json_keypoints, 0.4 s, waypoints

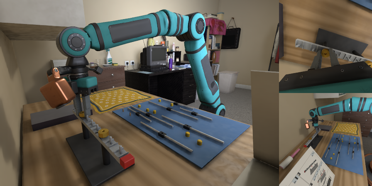R 867 -243 109, 0 0 -100, -29 96 0, 25. Base. Camera 1112 200 303, -75 -60 -27, -62 79 -3
{"arm": {"points": [866.5, -242.8, 229.0, 872.9, -264.1, 109.0, 860.1, -221.4, 109.0]}, "base": [0.0, 0.0, 0.000]}

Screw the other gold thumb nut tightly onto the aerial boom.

{"arm": {"points": [866.7, -242.0, 229.4, 868.8, -262.6, 109.4, 864.4, -221.0, 109.5]}, "base": [-0.1, 0.0, 0.000]}
